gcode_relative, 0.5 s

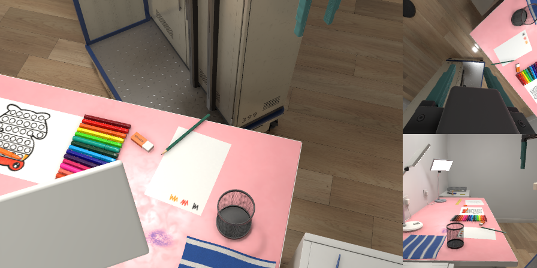R 707 -41 368, 0 0 -100, -3 -100 0, 60. Camera 1175 -564 1039, -45 26 -85, 50 87 0

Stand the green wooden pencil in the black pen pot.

G91 G1 X-22.3 Y-69.1 Z-71.4 A0.0 B0.1 C-17.7 S31.6
